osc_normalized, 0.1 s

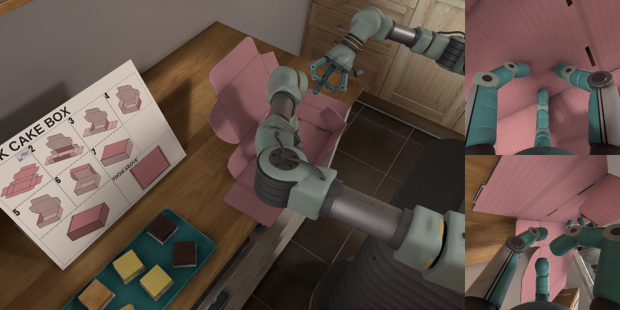R 556 -215 921, 17 69 -70, -34 71 62, 9, tips 0 0 147, 16 9 109, -16 9 108. L 541 26 878, 0 0 -100, -2 100 0, 40, tips 0 27 147, 24 -15 146, -24 -14 147. Base. Camera 246 633 1686, 37 -50 -78, -80 -61 1

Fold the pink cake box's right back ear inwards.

[0.096, -0.003, -0.024, 0.018, -0.060, 0.073, 0.87, 0.000, 0.000, 0.000, 0.000, 0.000, 0.000, 0.000, 0.000, 0.000, 0.000, 0.000, 0.000, 0.000, 0.000, 0.000, 0.34, 0.000, 0.000, 0.000, 0.000, 0.000, 0.000, 0.000, 0.000, 0.000, 0.000, 0.000, 0.000]
